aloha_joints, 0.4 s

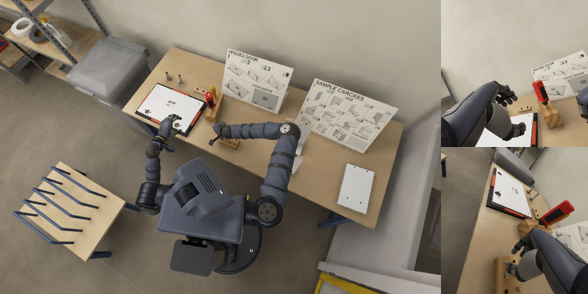R joints 94 15 -119 97 53 -38 64, 519 58 92, 0 0 -100, 73 68 0, 9, tips 15 29 124, 15 64 125, 6 43 75, -10 40 66, -21 39 59. L joints -4 20 16 137 38 -57 9, 497 261 241, 60 -31 -73, -78 -4 -63, 50, tips 15 -14 124, 21 -79 125, 4 -79 126, -13 -79 122, -28 -81 109. Torso joints 721. Base. Camera -47 -170 1282, 38 16 -91, 15 -98 -11
[-0.078, 0.350, 0.282, 2.385, 0.662, -0.988, 0.158, 0.52, 0.015, -0.014, 0.124, 0.021, -0.079, 0.125, 0.004, -0.079, 0.126, -0.013, -0.079, 0.122, -0.028, -0.081, 0.109, 1.639, 0.256, -2.075, 1.699, 0.920, -0.660, 1.114, 0.10, 0.015, 0.029, 0.124, 0.015, 0.064, 0.125, 0.006, 0.043, 0.075, -0.010, 0.040, 0.066, -0.021, 0.039, 0.059, 0.721, 0.000, 0.000, 0.000]

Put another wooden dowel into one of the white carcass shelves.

[-0.077, 0.350, 0.281, 2.385, 0.663, -0.988, 0.157, 0.52, 0.015, -0.013, 0.124, 0.021, -0.079, 0.125, 0.004, -0.079, 0.126, -0.013, -0.079, 0.122, -0.028, -0.081, 0.109, 1.627, 0.259, -2.074, 1.697, 0.901, -0.658, 1.123, 0.10, 0.015, 0.030, 0.124, 0.015, 0.063, 0.125, 0.006, 0.044, 0.074, -0.010, 0.041, 0.066, -0.021, 0.039, 0.060, 0.721, 0.000, 0.000, 0.000]
